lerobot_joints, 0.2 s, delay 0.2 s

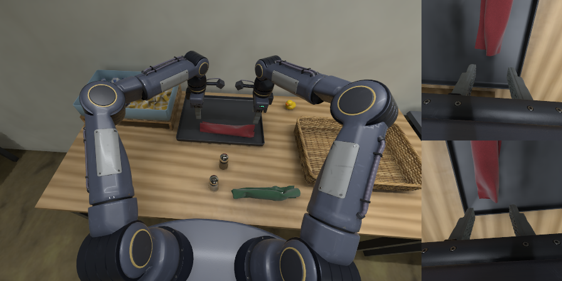R joints 2 55 23 64 -41 73 -62, 603 -136 122, 0 0 -100, 100 0 0, 56. L joints 10 65 50 62 -63 84 -51, 605 104 122, 0 0 -100, -100 0 0, 50. Torso joints 570. Base. Head 5 55. Camera 46 6 713, 57 5 -82, 9 -100 0
{"right_j1.pos": 2.1, "right_j2.pos": 55.3, "right_j3.pos": 23.4, "right_j4.pos": 64.1, "right_j5.pos": -40.8, "right_j6.pos": 73.0, "right_j7.pos": -61.5, "right_grip.pos": 51, "left_j1.pos": 9.9, "left_j2.pos": 64.6, "left_j3.pos": 50.1, "left_j4.pos": 62.1, "left_j5.pos": -63.1, "left_j6.pos": 83.9, "left_j7.pos": -50.9, "left_grip.pos": 45, "t1.pos": 569.7, "forward.pos": 0.0, "left.pos": 0.0, "turn_left.pos": 0.0, "pan.pos": 4.9, "tilt.pos": 55.0}

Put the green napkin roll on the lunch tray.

{"right_j1.pos": 4.9, "right_j2.pos": 49.1, "right_j3.pos": 23.7, "right_j4.pos": 74.1, "right_j5.pos": -40.5, "right_j6.pos": 69.4, "right_j7.pos": -60.5, "right_grip.pos": 49, "left_j1.pos": 9.3, "left_j2.pos": 61.5, "left_j3.pos": 50.5, "left_j4.pos": 69.4, "left_j5.pos": -61.6, "left_j6.pos": 82.8, "left_j7.pos": -44.5, "left_grip.pos": 48, "t1.pos": 569.8, "forward.pos": 0.0, "left.pos": -0.1, "turn_left.pos": 0.0, "pan.pos": 5.0, "tilt.pos": 55.0}
